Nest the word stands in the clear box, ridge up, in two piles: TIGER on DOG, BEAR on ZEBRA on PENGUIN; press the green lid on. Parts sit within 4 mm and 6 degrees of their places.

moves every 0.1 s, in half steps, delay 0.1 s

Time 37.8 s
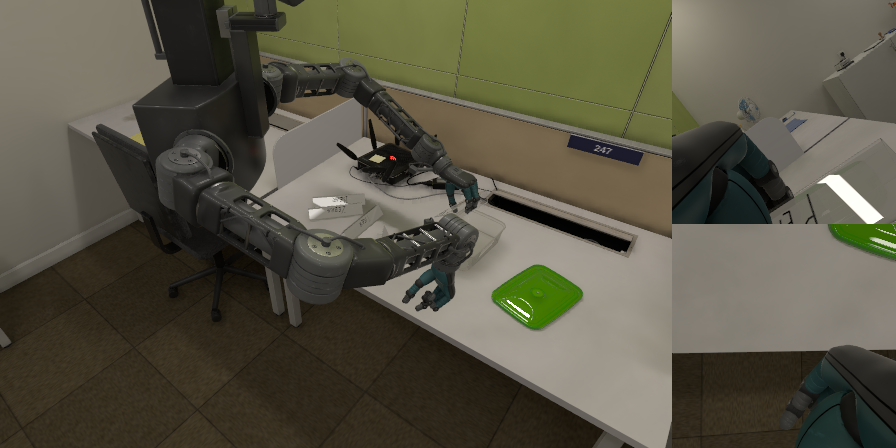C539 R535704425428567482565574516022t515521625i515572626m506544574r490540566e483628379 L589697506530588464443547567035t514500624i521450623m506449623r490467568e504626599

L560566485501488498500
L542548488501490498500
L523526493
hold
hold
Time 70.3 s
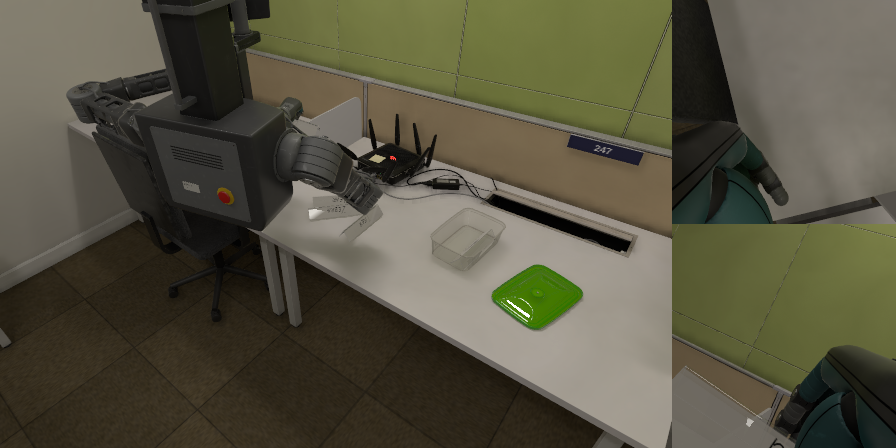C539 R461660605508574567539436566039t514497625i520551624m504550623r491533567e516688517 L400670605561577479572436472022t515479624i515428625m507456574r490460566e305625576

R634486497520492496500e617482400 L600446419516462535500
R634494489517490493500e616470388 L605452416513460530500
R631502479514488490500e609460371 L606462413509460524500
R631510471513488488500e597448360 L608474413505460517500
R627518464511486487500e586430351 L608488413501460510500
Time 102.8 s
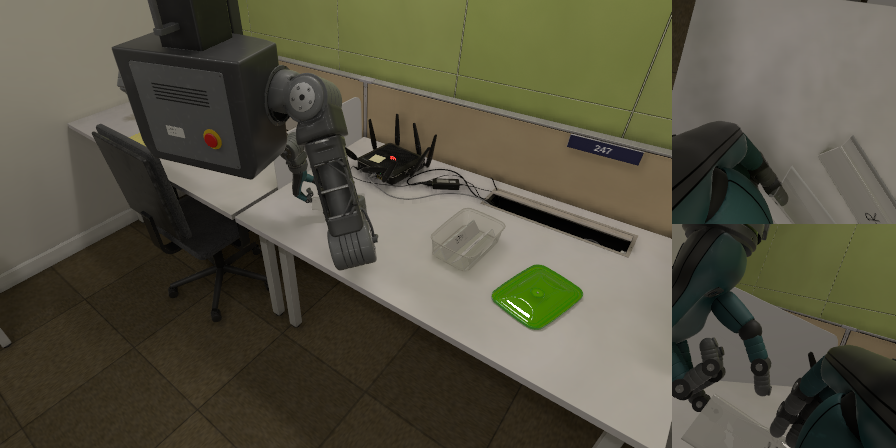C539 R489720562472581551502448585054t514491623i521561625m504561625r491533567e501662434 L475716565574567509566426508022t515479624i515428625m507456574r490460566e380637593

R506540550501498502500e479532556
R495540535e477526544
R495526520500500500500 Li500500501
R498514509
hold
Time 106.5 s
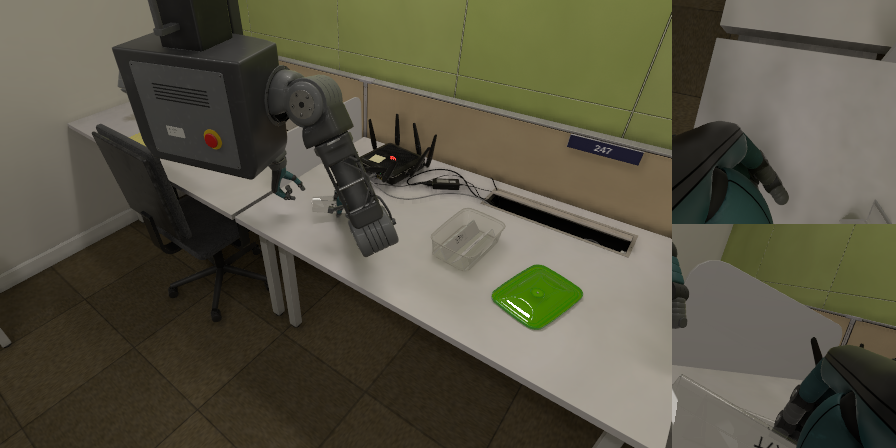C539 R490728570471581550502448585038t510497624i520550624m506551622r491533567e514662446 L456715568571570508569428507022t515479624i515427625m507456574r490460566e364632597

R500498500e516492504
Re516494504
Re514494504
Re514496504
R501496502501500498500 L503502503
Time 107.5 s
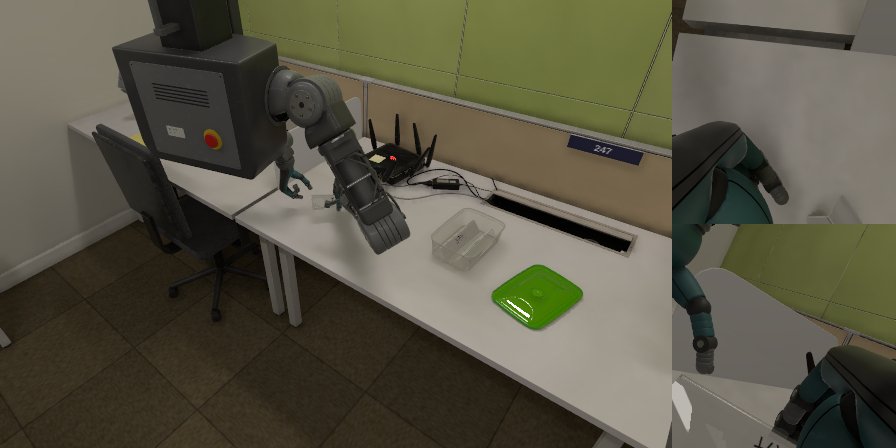C539 R490719570482583552497447585038t510497624i520550624m506551622r491533567e517659443 L463721578573569505568427504022t515479624i515427625m507456574r490460566e369632597

R582434452478552502500
R608454440473564514500
R617468437473570516500 L500500500
R619476437475574515500
R619480437475578513500e440514488
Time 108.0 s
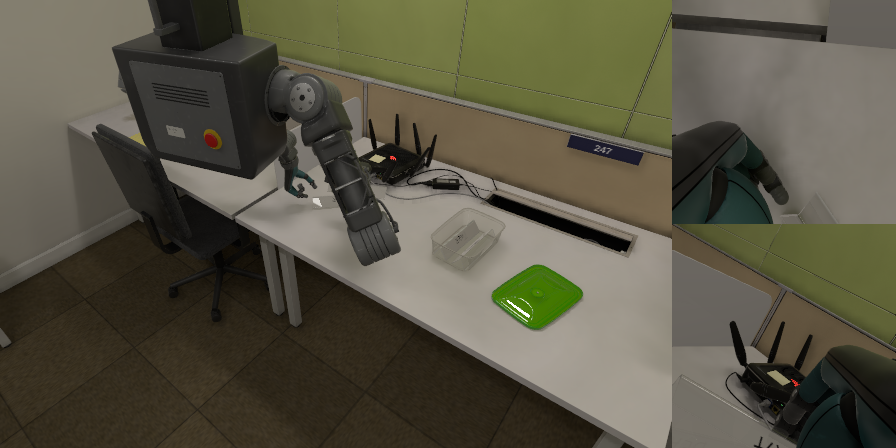C539 R510703558501592539533463587038t510497624i520550624m506551622r491533567e509655428 L466723582574567504567426503022t515479624i515427625m507456574r490460566e370632596

R621484436476578509500e444524508
R624486438478580504500e449534527 L500500500
R621494436480580502500e452540543
R621498436483580499500e463542559
R621504436484580494500e474540568
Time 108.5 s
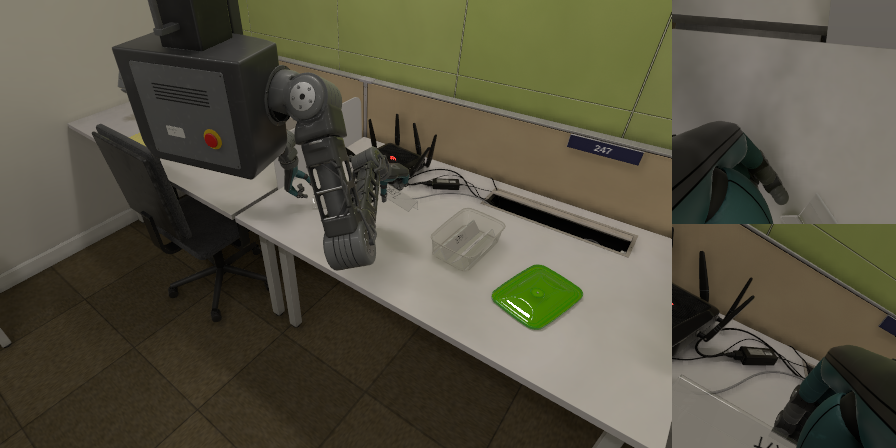C539 R543700539512598513587483547038t510497624i520550624m506551622r491533567e495663433 L466723582574567504567426503022t515479624i515427625m507456574r490460566e370632596

R621510436485580490500e487538579
R622516438485580485500e501534583
R622520438489580482500e513528588
R622524438490578478500e523520589
R620528439491576476500e534512590
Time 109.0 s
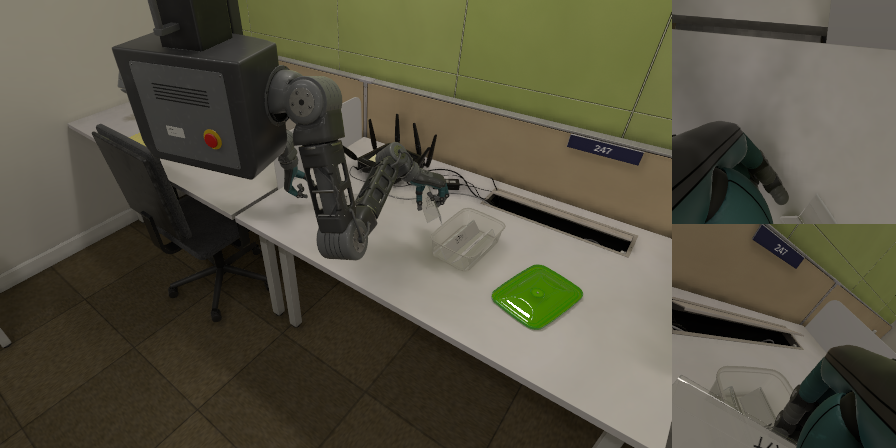C539 R573703522523597490596476485038t510497624i520550624m506551622r491533567e495670452 L466723582574567504567426503022t515479624i515427625m507456574r490460566e370632596

R615530442492572473500e539508593
R607530446494568471500e542502594
R585526457497554474500
R564520469496538480500
R537512483499522488500
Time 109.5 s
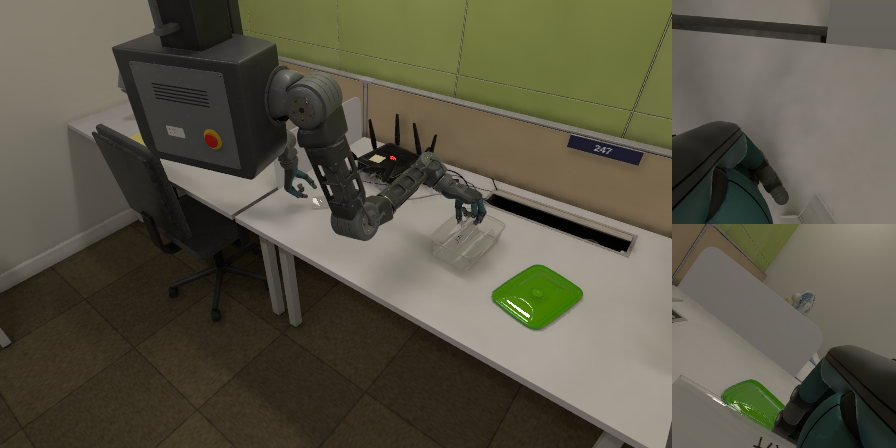C539 R599709507531590469567456440038t510497624i520550624m506551622r491533567e505670472 L466723582574567504567426503022t515479624i515427625m507456574r490460566e370632596

R515504494
hold
hold
hold
hold
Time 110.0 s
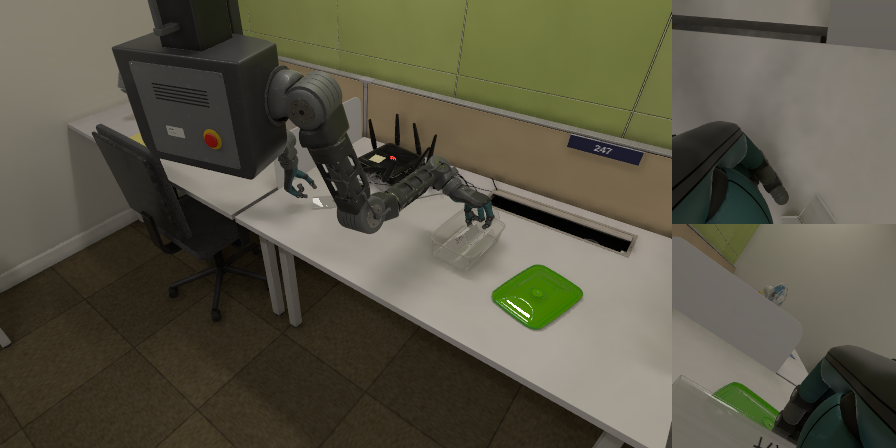C539 R602710506533588466561453436038t510497624i520550624m506551622r491533567e507670473 L466723582574567504567426503022t515479624i515427625m507456574r490460566e370632596

R495524512499500490500
R491550521499498482500
R491572519498498484500
R498574507500500492500
R504562499
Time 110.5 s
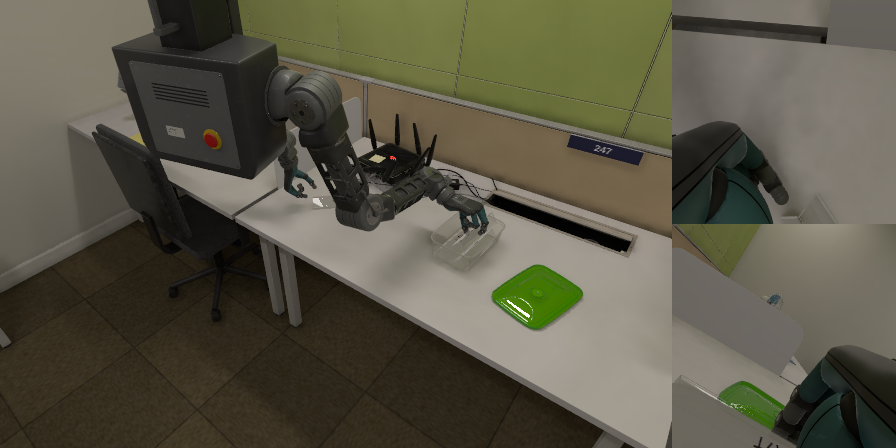C539 R601720509541585466557447437038t510497624i520550624m506551622r491533567e506670476 L466723582574567504567426503022t515479624i515427625m507456574r490460566e370632596

R504544499
R500522500
hold
hold
Rt501501500i500507501m501508502
R500500500t500499499i499506500m501508501
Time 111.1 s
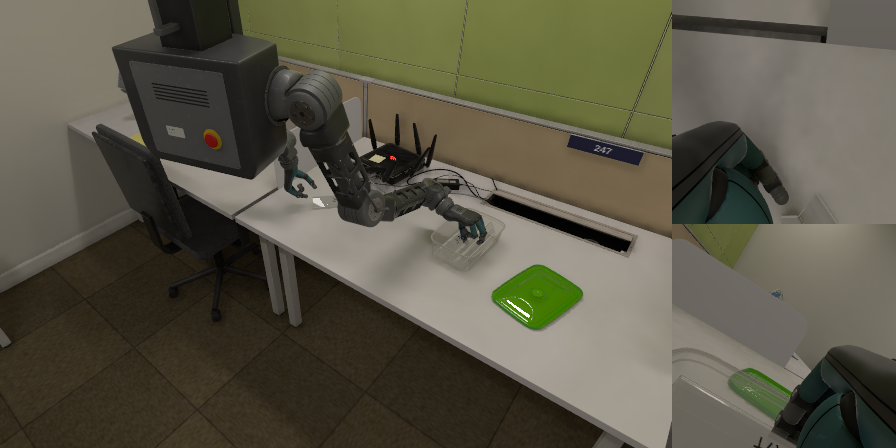C539 R601728508541585466556447437038t510497624i520550624m506551622r491533567e507669480 L466723582574567504567426503022t515479624i515427625m507456574r490460566e370632596

Rt500497499i499506500m501507500
Rt500497499i499507501m501507501
Rt500501500i500505501m499503501
Rt500503500i501503501m499501501
Rt500503501i501500501m499498500
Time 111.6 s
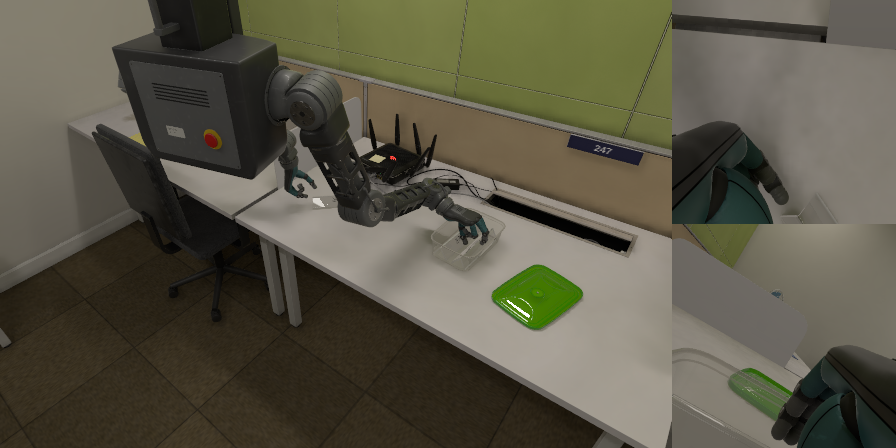C539 R601728508541585466556447437049t510497624i519560625m507562624r491533567e507669480 L466723582574567504567426503022t515479624i515427625m507456574r490460566e370632596

Rm499499501
Rt500500501i501500500
Rt500499500m499500501
Rm499500500
Rm499500500
hold
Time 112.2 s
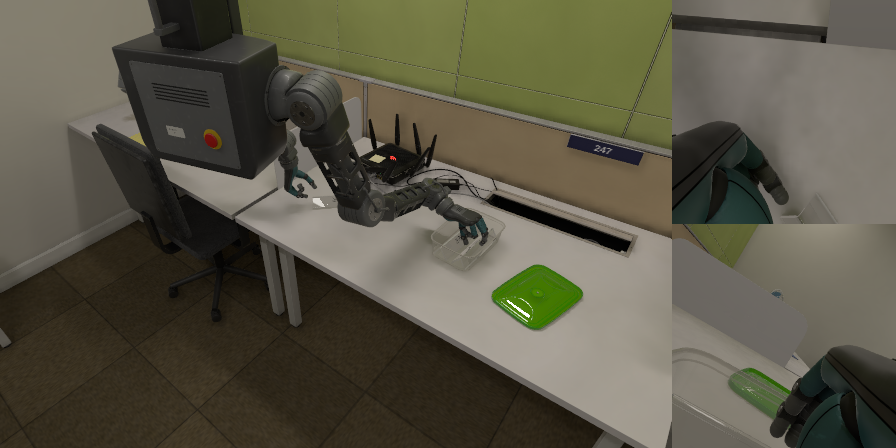C539 R601728508541585466556447437048t510498624i521561625m504561625r491533567e507669480 L466723582574567504567426503022t515479624i515427625m507456574r490460566e370632596

R500494500 L502508501
R497484503 L509524502
R493468506 L515534502
R491454511 L515536502
R485434515 L520526503
R477412521 L532514503
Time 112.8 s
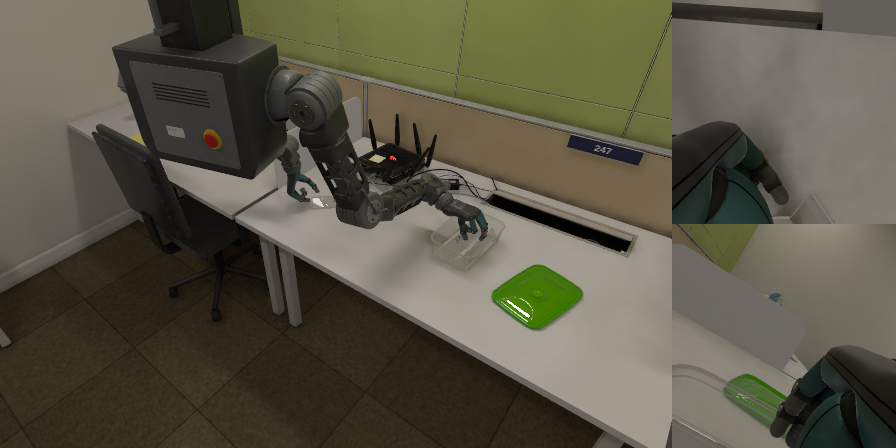C539 R600720510541585466556447437048t510498624i521561625m504561625r491533567e505670477 L469729582574567504567426504022t515479624i515427625m507456574r490460566e375636594

R458414529504488507500e478508467 L540494503
R432436540510466520500e475506428 L536476502
R403472546513444530500e464506402 L523460502
R385498550514432534500e452502397 L514450498500502500500
R380512553515426529500e449496400 L511446501
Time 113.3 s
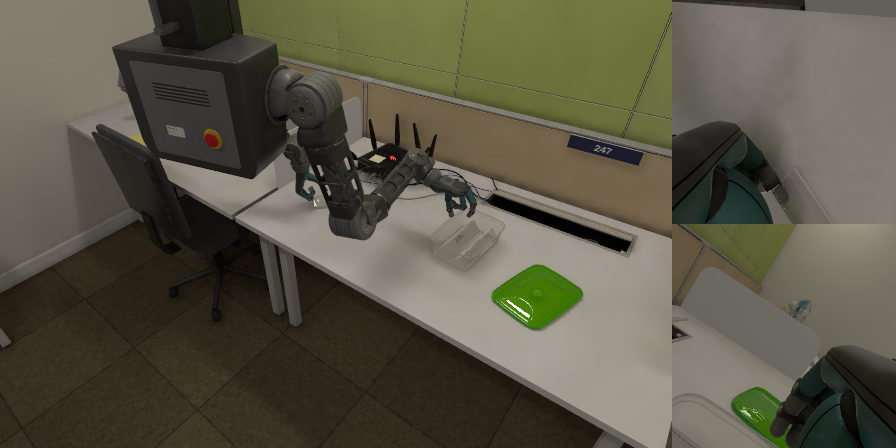C539 R584706520535592482578461451048t510498624i521561625m504561625r491533567e497672461 L476725582574567504567426503022t515479624i515427625m507456574r490460566e380634595

R381514555513424525500e459486401 L509450504
R381518555512424519500e460480412 L508464500i499501500
R381518555508424514500 L504482499i499501501
R377518558507422509500
R379518557508422506500
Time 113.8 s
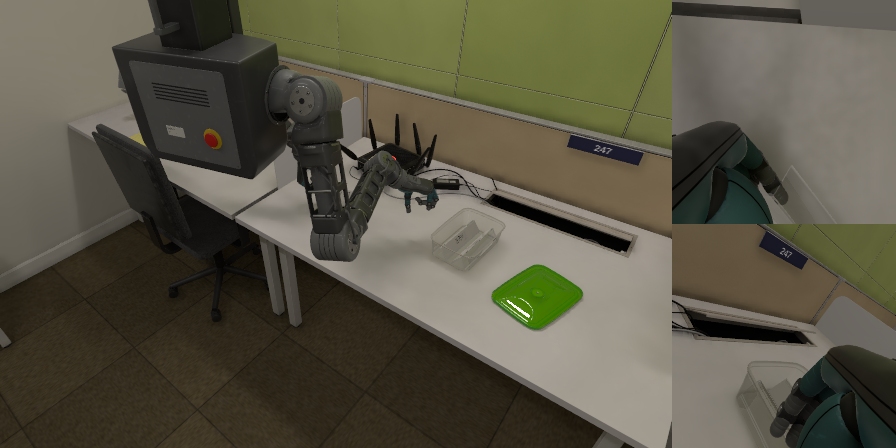C539 R557709533521597507598478501048t510498624i521561625m504561625r491533567e489668443 L478716583574567504567426503022t515479624i515427625m507456574r490460566e380631596

R379518557507424504500e532470443
R379518557509424504500e548470457
R380520559511422503500
R381520557513422502500
R381520557519424501500 Li501501499
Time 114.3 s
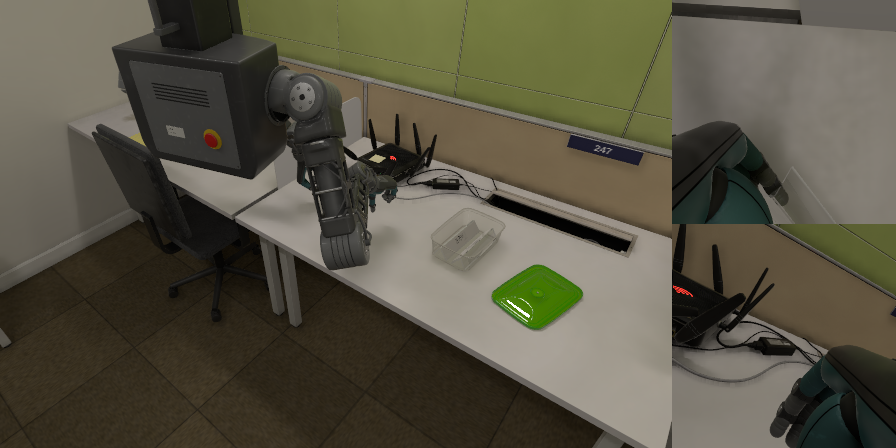C539 R523713549506597525573478565048t510498624i521561625m504561625r491533567e499660430 L478716583574567504567426503022t515479624i515428626m507456574r490460566e380631597

R381520557525424501500
R384520554532426501500
R392520552537430500500
R406518543537442500500
R426516534532454501500
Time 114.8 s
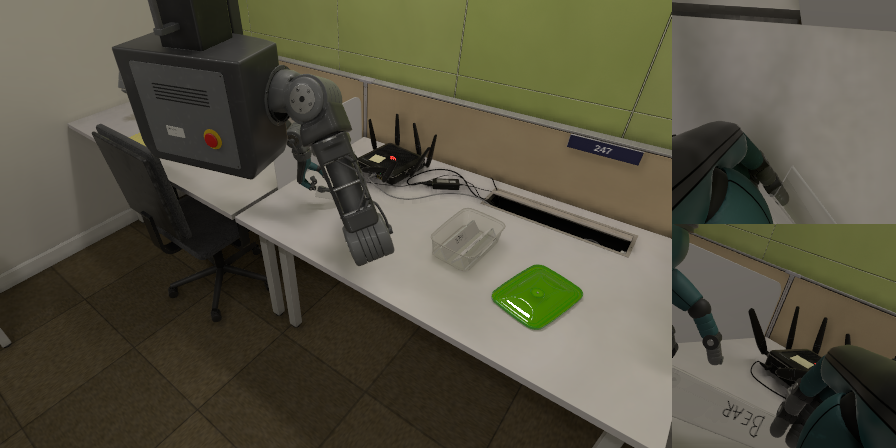C539 R494717564486588546524458588048t510498624i521561625m504561625r491533567e509660436 L478716583574567504567426503021t515479624i516428625m507456574r490460566e380631596

R454510520521470502500 Li499500500
R482506509
hold
hold
hold
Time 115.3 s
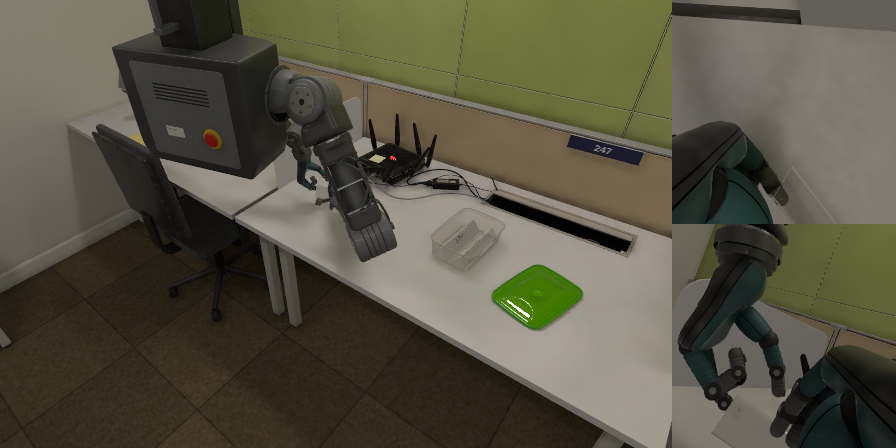C539 R485718568477581553509447585048t510498624i521561625m504561625r491533567e510661439 L478716583574567504567426503022t515479624i515428625m507456574r490460566e380631596

hold
hold
R502502501
hold
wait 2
R511502518
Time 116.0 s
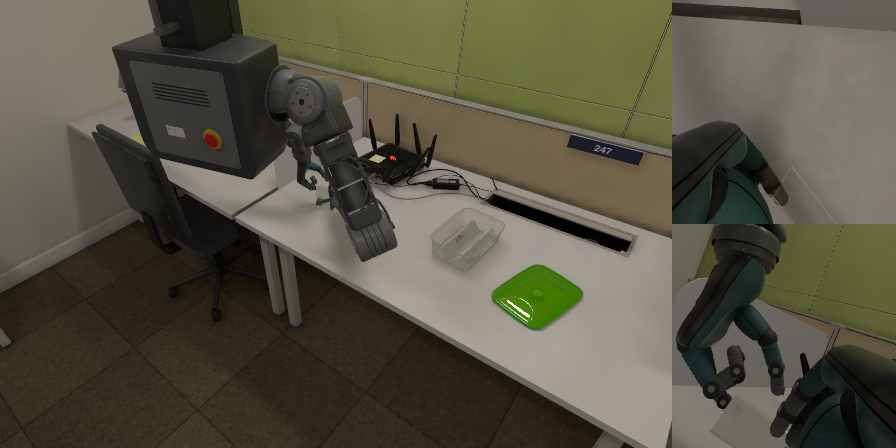C539 R485718568476581553509448585048t510498624i521561625m504561625r491533567e510661439 L478716583574567504567426503022t515479624i515428625m507456574r490460566e380631596

R525504537
R540506559501498502500 Li501500500
R542512567 Li501499501
R533524563
R513536552
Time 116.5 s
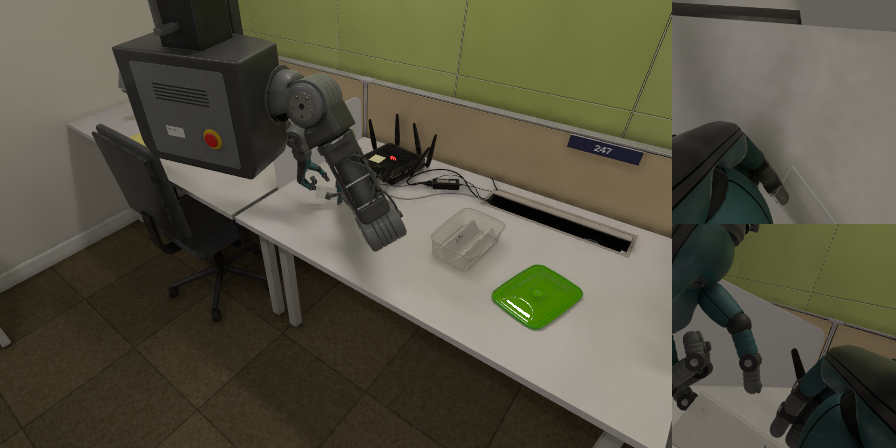C539 R494721581475581553509447585048t510498624i521561625m504561625r491533567e517663452 L478716583574567504567426503022t515479624i516427626m507456574r490460566e380631596

R498540538499500502500 Li500501500
R495534526
R498520515500500500500 Li499501499
hold
Li499501499
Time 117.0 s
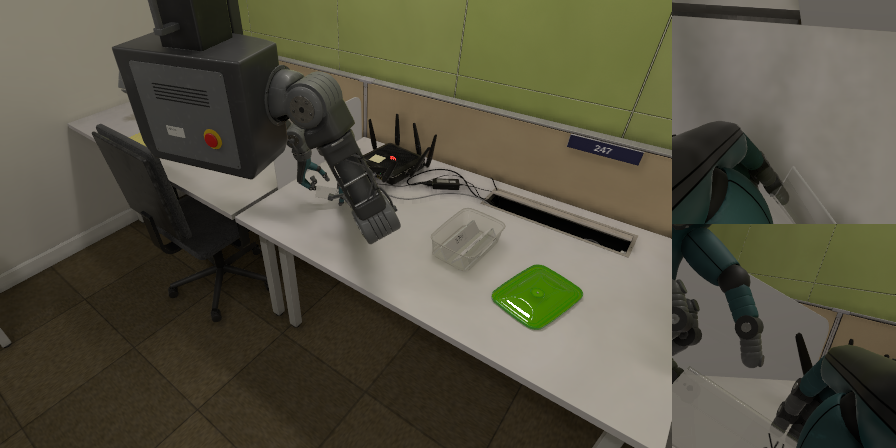C539 R493728587474581553509448585048t510498624i521561625m504561625r491533567e515666460 L478716583574567504567426503022t515479624i515428625m507456574r490460566e380631596

hold
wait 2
Rt501505500i500494500m500492499
hold
Ri500493499m500493499
Rt501504500i500495499m500494498
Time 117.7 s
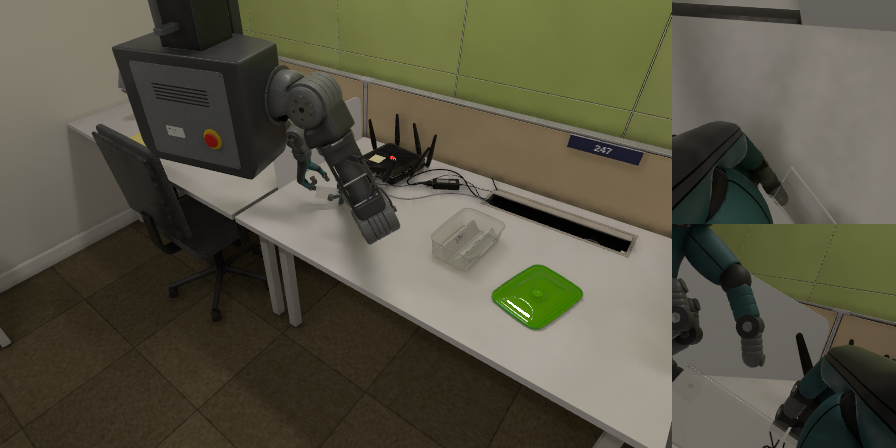C539 R493728587475581553509448585040t511501624i521557625m504556625r491533567e515666460 L478716583574567504567426503022t515479624i515428625m507456574r490460566e380631596

Rt501506500i499494498m500492496
Ri499492497m501491495 Li501500501
Rt501507501i499490496m501490494
Rt502507501i500489495m501490494
Rm500490494
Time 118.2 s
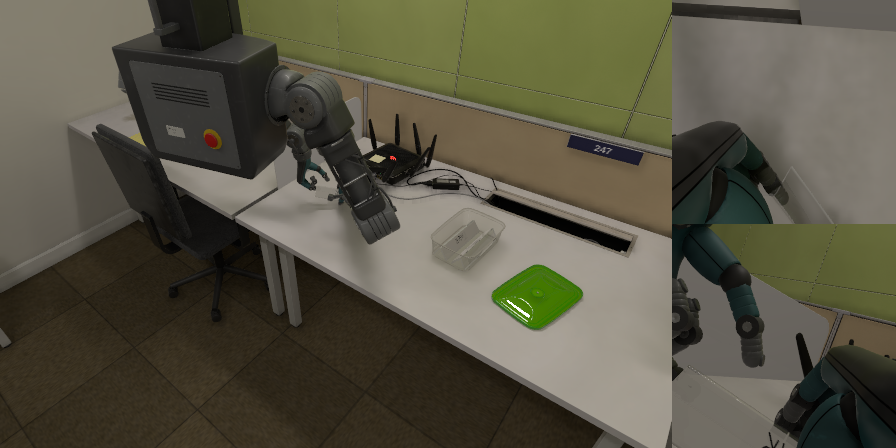C539 R493728587475581553509448585037t512499624i521552624m505552623r491533567e515666460 L478716583574567504567426503022t515479624i515427626m507456574r490460566e380631596

hold
Li499501499
hold
hold
L483504499
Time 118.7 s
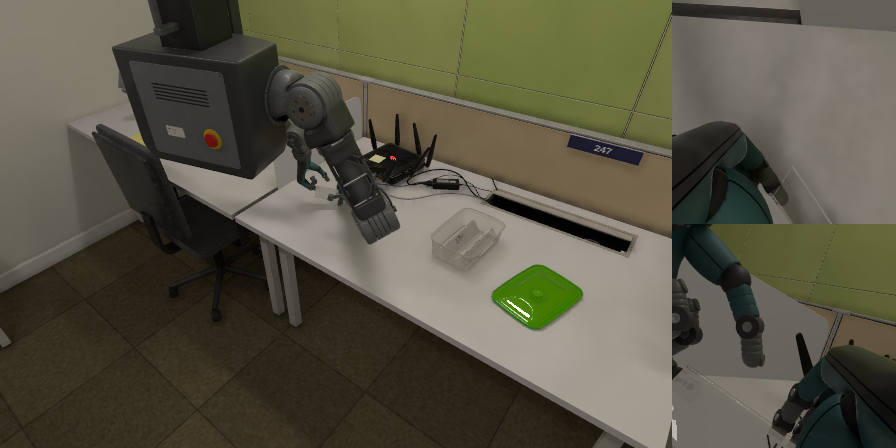C539 R493728587475581553509448585038t514497624i522550623m503550622r491533567e515666460 L478716583574567504567426503022t515479624i515428625m507456574r490460566e380631596

L462508496
R500500500 L432502495
L415490493
L409476495
R498496501499500498500 L418468496
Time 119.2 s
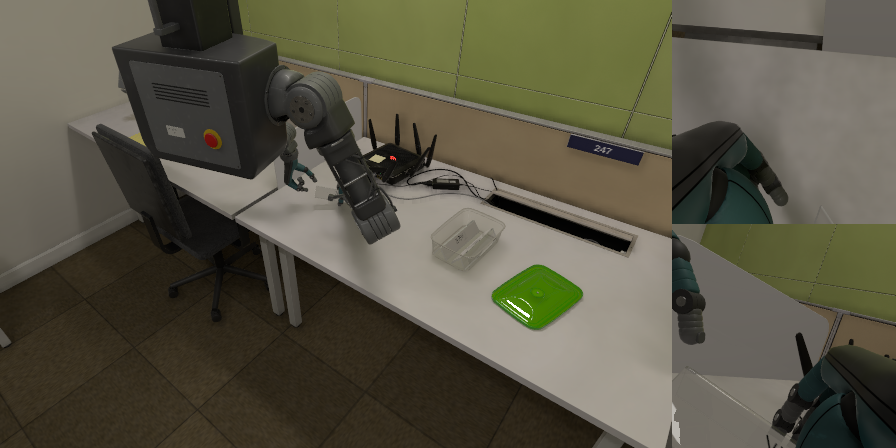C539 R493728587475581553509448585038t514497624i522550623m503550622r491533567e515666460 L462715582574567504567426503022t515479624i515428625m507456574r490460566e365628598

R498474501501498489500 L445464497
R498448499501498481500 L472464498e469474507
R501420496500500471500 L493476498e491482507
R509408487498506470500e540474472
R538414466489524482500e536470458
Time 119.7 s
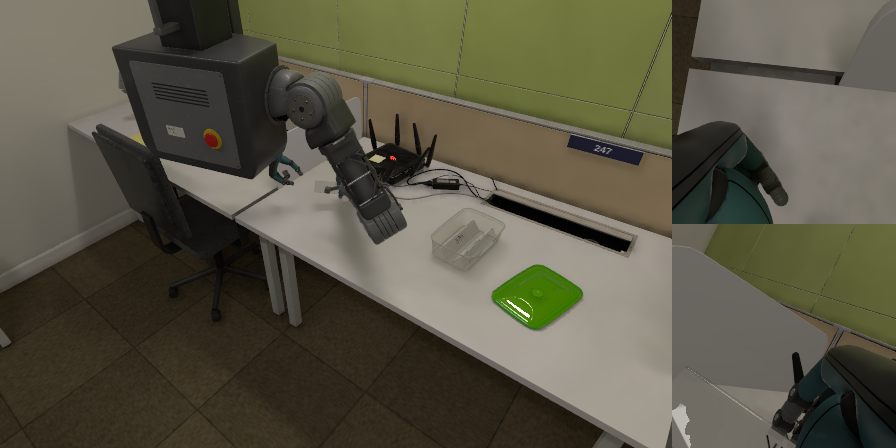C539 R494714586489584553501447585038t514497624i522550623m503550622r491533567e520662456 L454708581574567504567426503022t515479624i515428625m507456574r490460566e357623600

R572432446481542499500e524470445
R595454431476556511500e508474440
R601468430475562515500e499480444
R604476429477566515500e491486453
R606480428477568515500
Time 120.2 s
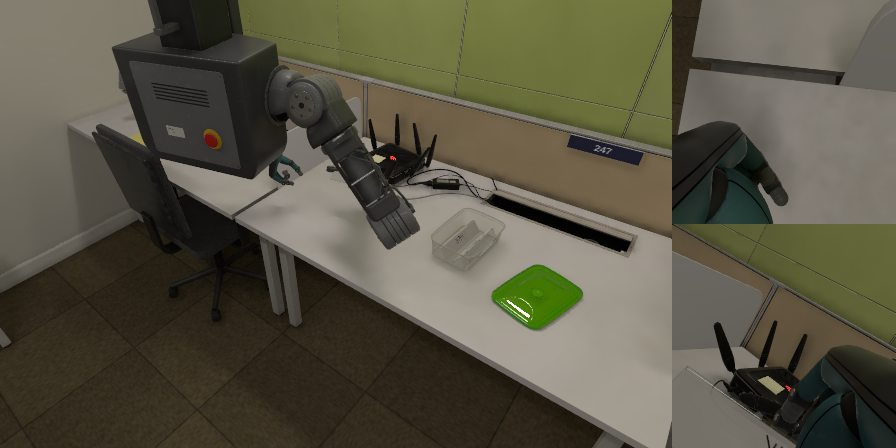C539 R513703571503592539537463585038t514497624i522550623m503550622r491533567e523656445 L454708581574567504567426503022t515479624i515428625m507456574r490460566e357623600

R608484425478568510500
R608486425479570508500
R608492425480572504500e476512495
R608496425482572501500e476516505
R608500425483572499500e479520514
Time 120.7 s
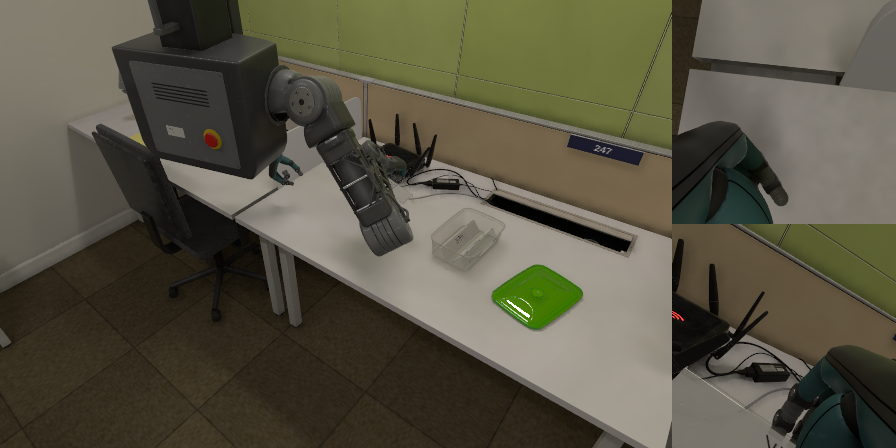C539 R540700552512598517582480554038t514497624i522550623m503550622r491533567e519656438 L454708581574567504567426503022t515479624i515428625m507456574r490460566e357623600

R608504425486572496500e479524523
R608510425487572491500e482524530
R610516425487572489500e486522539
R608520425488572487500e492520546
R606522428491572482500e498518551
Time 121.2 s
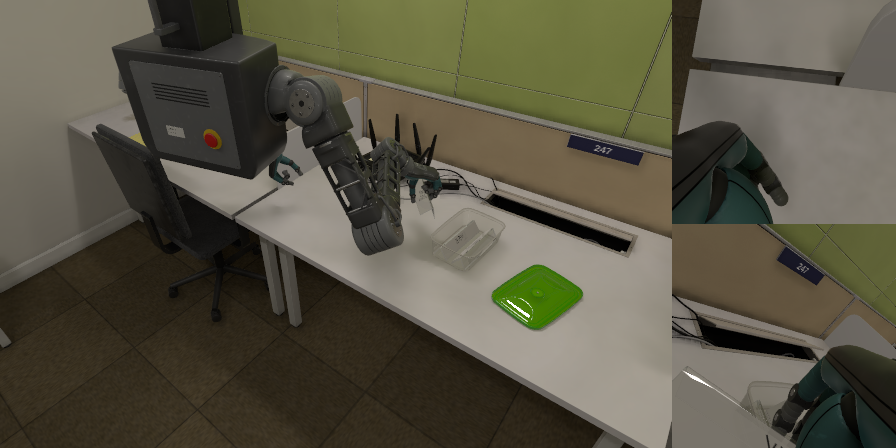C539 R569702530522597493597477494038t514497624i522550623m503550622r491533567e514662445 L454708581574567504567426503022t515479624i515428625m507456574r490460566e357623600

R606526426492570479500e503516553
R604530427491568477500e508512558
R601530430493564477500e515508560
R592528436495558476500
R575524449496546480500
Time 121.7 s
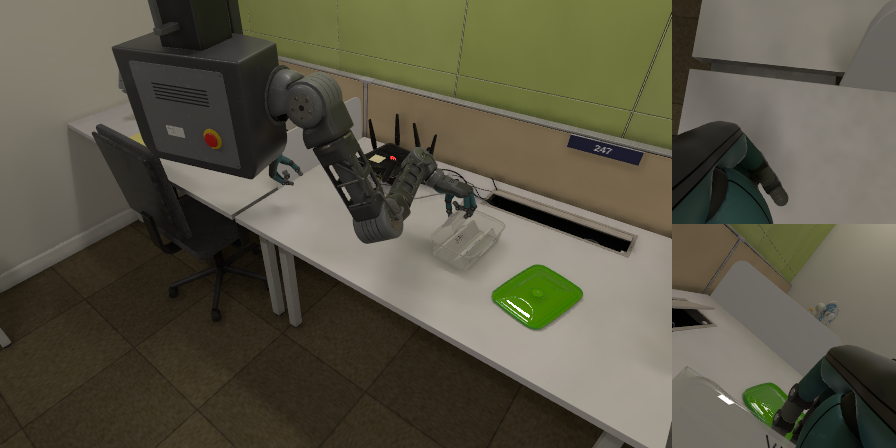C539 R594707512531591473574459447038t514497624i522550623m503550622r491533567e517664459 L454708581574567504567426503022t515479624i515428625m507456574r490460566e357624600

R554520462498532484500
R527512480497518490500
R510508493
hold
hold
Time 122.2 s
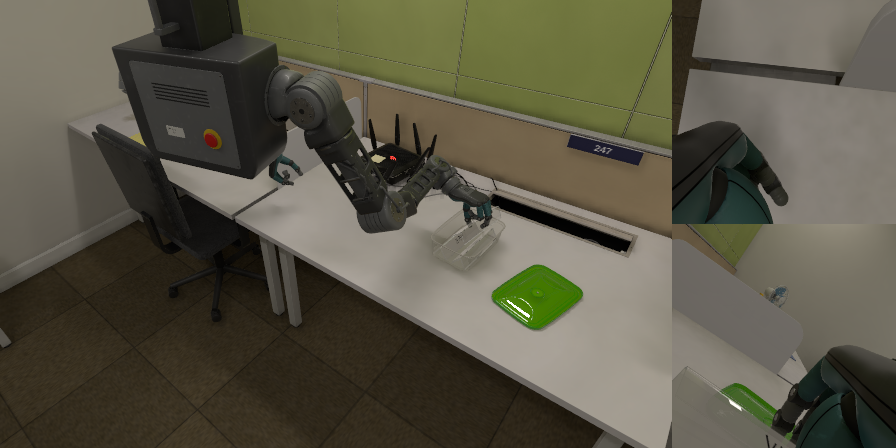C539 R602710507533588466561453437038t514497624i522550623m503550622r491533567e519664465 L454708581574567504567426503022t515479624i515428625m507456574r490460566e357623600

hold
R495522505500490492500
R491544511498484486500
R490566509497486488500
R497568505
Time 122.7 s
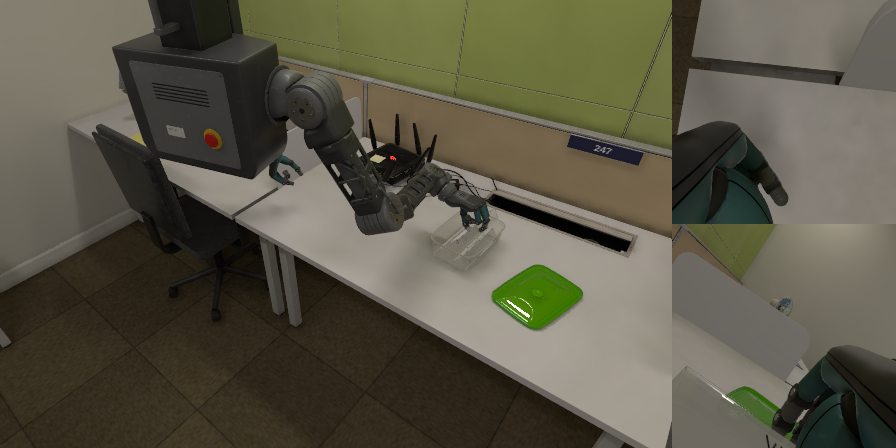C539 R600717508541585468563448442038t514497624i522550623m503550622r491533567e517665465 L454708581574567504567426503022t515479624i515428625m507456574r490460566e357623600

R504556501
R502540499
R499522498
hold
R502500499
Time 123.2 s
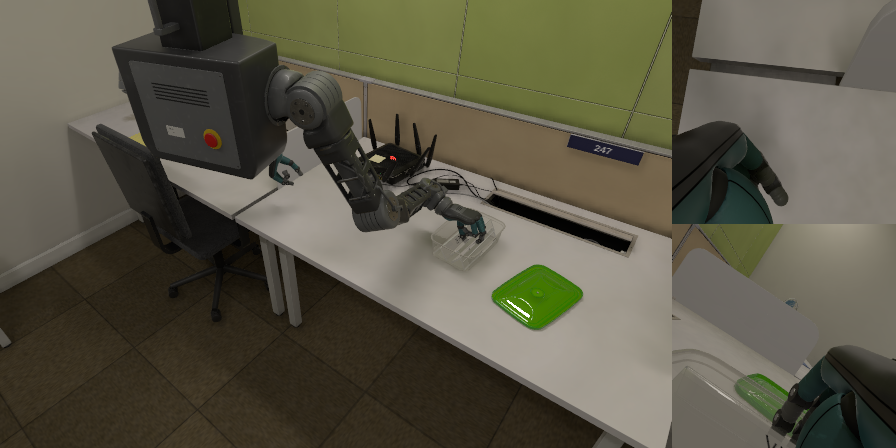C539 R601726508542585468563448443038t514497624i522550623m503550622r491533567e516666469 L454708581574567504567426503022t515479624i515428625m507456574r490460566e357623600

hold
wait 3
R499498498
hold
hold
hold
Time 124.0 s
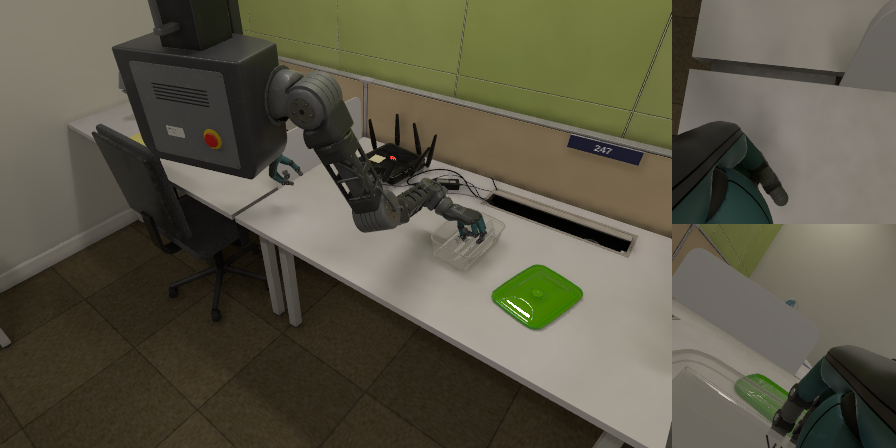C539 R601726508541585468563448443038t514497624i522550623m503550622r491533567e516666468 L454708581574567504567426503022t515479624i515428625m507456574r490460566e357623600

Rt498494499i501507501m498509503
Rt497489498i500506501m499510504
Rt497488497i500506500m499511504
Rt499495499i500508501m500509502
Rt499500500i500505501m500503500
Rt499502500i500502501m500500499
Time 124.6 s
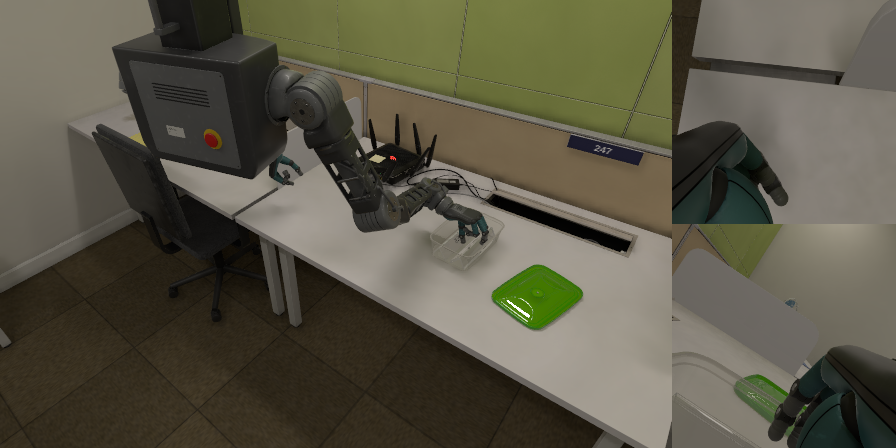C539 R601726508542585468563448442056t511488622i522557624m502561626r491533567e516666468 L454708581574567504567426503022t515479624i515428625m507456574r490460566e357623600

Rm500498499
Rt500501500m500498500
Rt501505501m501499500
Rt501506501i499501500
Rt501506501m502500500
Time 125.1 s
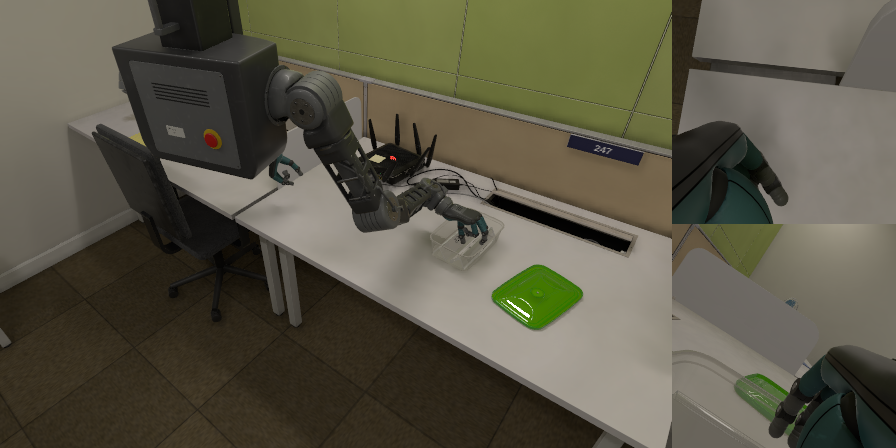C539 R601726508541585468563448443052t511493623i522560625m502561625r491533567e516666468 L454708581574567504567426503022t515479624i515428625m507456574r490460566e357623600

hold
hold
R500490500
R498476501t500501500
R495460505
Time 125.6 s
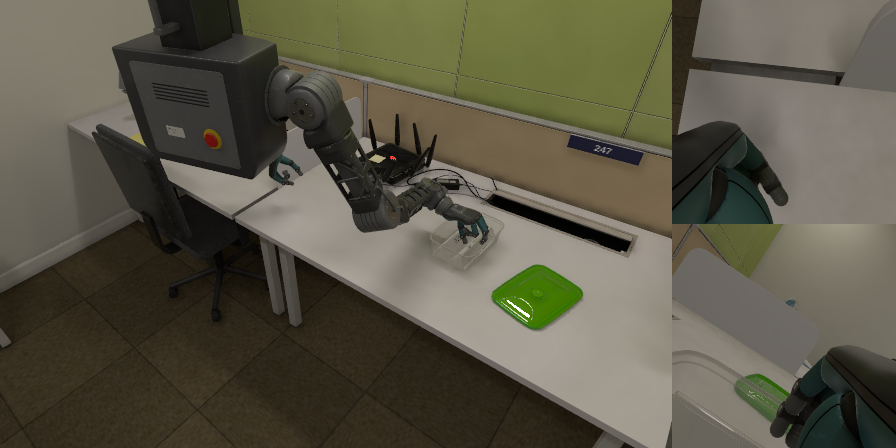C539 R601725508541585468563448443048t511497624i521561625m504561625r491533567e516666467 L454708581574567504567426503022t515479624i515428625m507456574r490460566e357623600

R491446511e505496482
R482428518e507496481
R477414521e508496483
R479420521
R486440516
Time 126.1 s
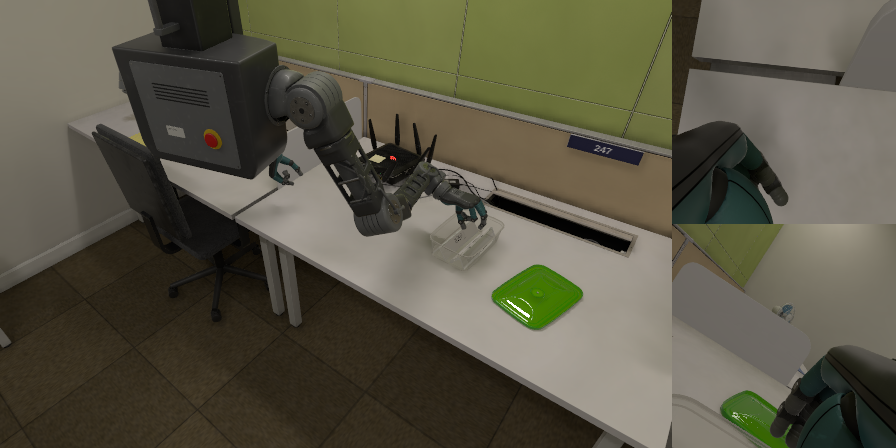C539 R598711511541585468563448442047t511498624i521561625m504561625r491533567e517665463 L454708581574567504567426503022t515479624i515428625m507456574r490460566e357624600

R492468509
hold
hold
hold
hold
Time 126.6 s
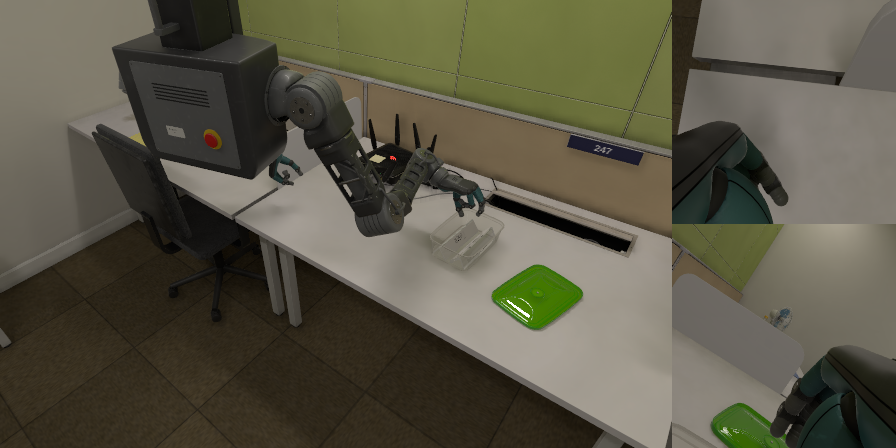C539 R596702513541585468563448443047t511498624i521561625m504561625r491533567e517665463 L454708581574567504567426503022t515479624i515428625m507456574r490460566e357624600

R501478502 L500478500
R500454500e496502499 L500454500
R501424502e481510507 L502422501
R498406501e466518520 L502404501
R498390501e464518533 L501388502
R500384500e465516545 L502384499498498501500
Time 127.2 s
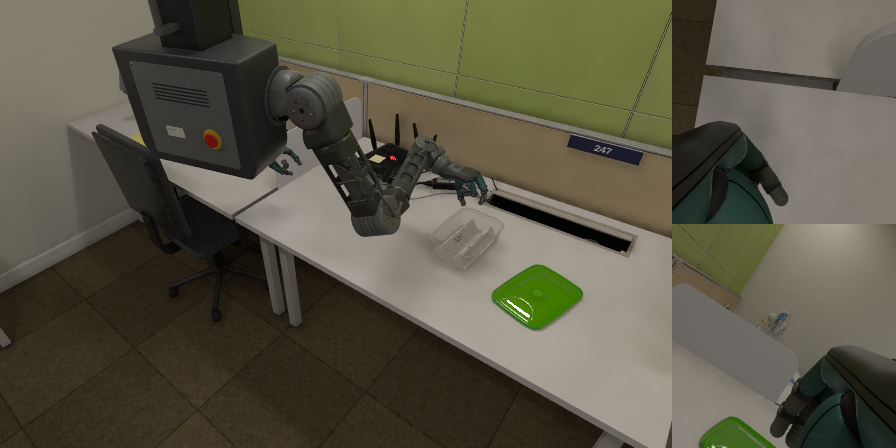C539 R596686514541585468563448442047t511498624i521561625m504561625r491533567e512667466 L454692581574567504567426502022t515479624i515428625m507456574r490460566e354615602

R502380499e469514559 L502380499
R502380499e470510571 L502380499
R499388498e484502567 L502388499
R499398498e506492550 L502400499
R500420500e513490538 L502420499
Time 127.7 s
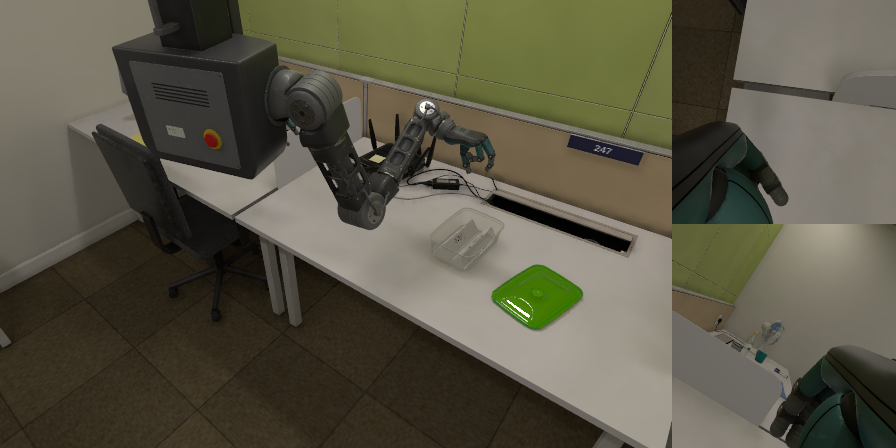C539 R596658513541586469563448442047t511498624i521561625m504561625r491533567e508669481 L454663581574567504567426503022t515479624i515428625m507456574r490460566e352603604

R502442499e512492528 L502442499499500498500
R498472501 L500470500
hold
R500498500
hold
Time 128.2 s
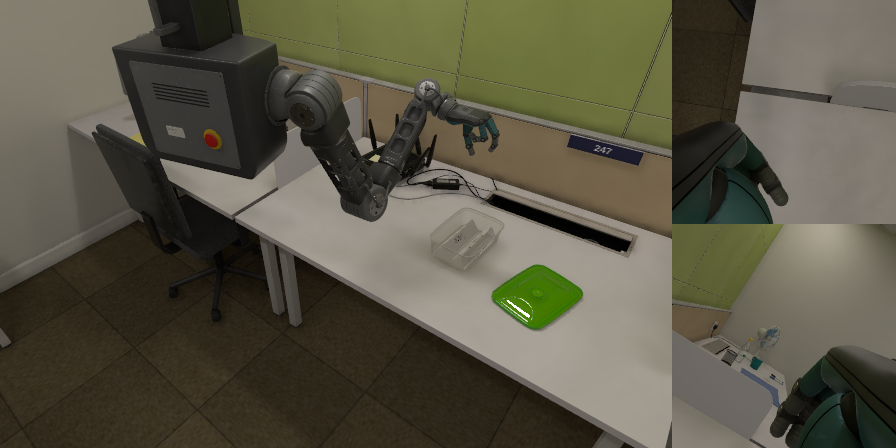C539 R596647513541585468563448443047t511498624i521561625m504561625r491533567e509668484 L454653581574567504567426503022t515479624i515428625m507456574r490460566e352599605

hold
hold
hold
Re476504524
Re452506549
Re438502566
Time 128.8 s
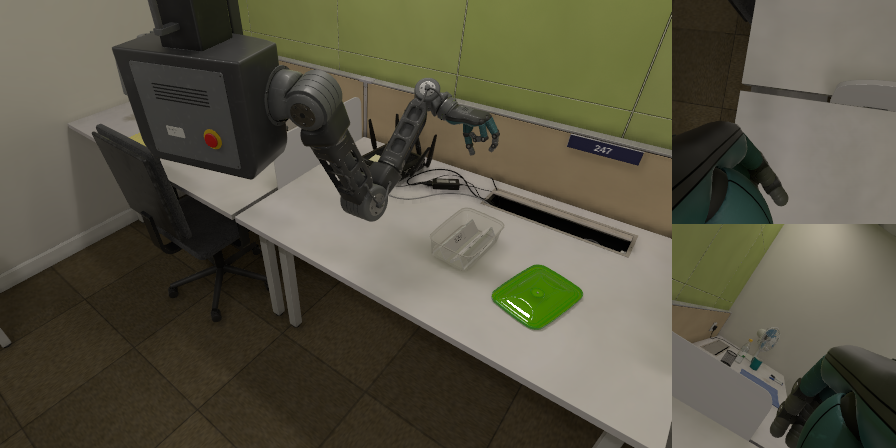C539 R596647513542585468563448443047t511498624i521561625m504561625r491533567e505668489 L454653581574567504567425504022t515479624i515428625m507456574r490460566e352599605

Re438496568
Re438490568
Re441486569
Re445480568
Re446474567
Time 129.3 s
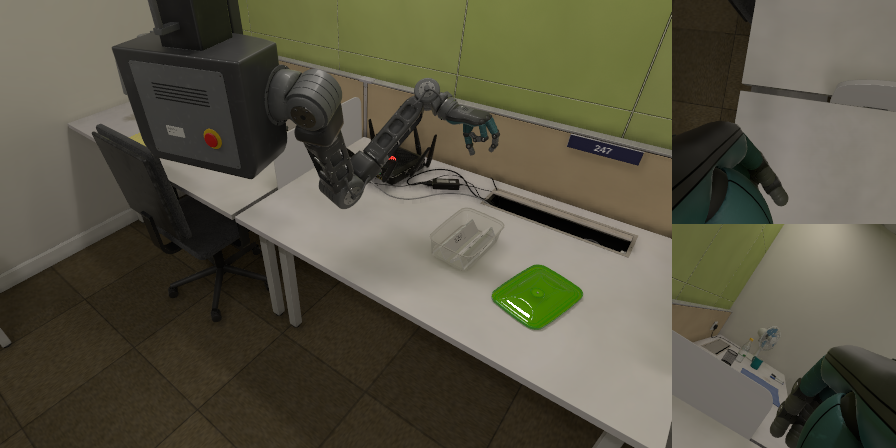C539 R596647513541585468563448442047t511498624i521561625m504561625r491533567e490665506 L454653581574567504567426503022t515479624i515428625m507456574r490460566e352599605

R500500500e450470564
Re467476543
hold
hold
hold
